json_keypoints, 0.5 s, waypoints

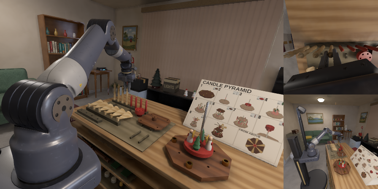R 665 279 1013, 17 5 -98, 26 -97 0, 16. Base. Camera -52 -377 1287, 77 57 -30, 61 -79 7
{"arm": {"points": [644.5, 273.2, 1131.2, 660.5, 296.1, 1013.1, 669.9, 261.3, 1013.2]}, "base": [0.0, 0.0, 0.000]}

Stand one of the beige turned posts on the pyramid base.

{"arm": {"points": [638.9, 273.9, 1156.3, 654.8, 293.6, 1038.0, 662.9, 263.6, 1038.1]}, "base": [0.1, 0.2, 0.000]}
